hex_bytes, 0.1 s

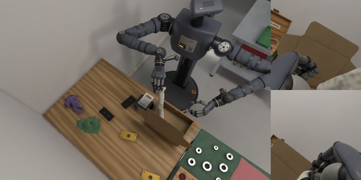R 108 986 495, 1 76 -66, -19 -64 -74, 0, tips 15 43 124, 21 54 126, 3 48 126, -13 47 122, -28 49 109. L 312 1111 422, -88 36 30, 34 5 94, 45, tips 15 -17 125, 21 -77 126, 4 -77 125, -12 -77 122, -28 -79 109. Base. Camera 1386, -4 89 44, 100 5 0

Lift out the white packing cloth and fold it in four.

80286676F79A801810FFF80080080080080080080080080080080080080080080083281C83882C8657EE898800800800800800800800800800800800800800800800800800800
